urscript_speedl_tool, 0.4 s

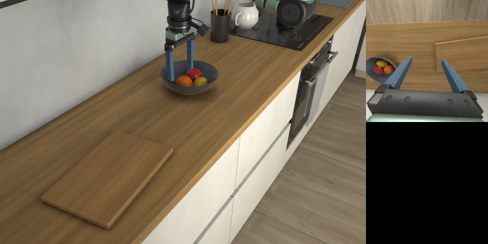R -5 549 1082, 2 100 5, -65 5 -76, 80. Camera 845, 0 56 83, 100 0 0

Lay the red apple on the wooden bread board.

speedl(in_tool([-0.132, -0.171, 0.101, 0.25, -0.14, 0.59]), a=5)
rq_move(0)
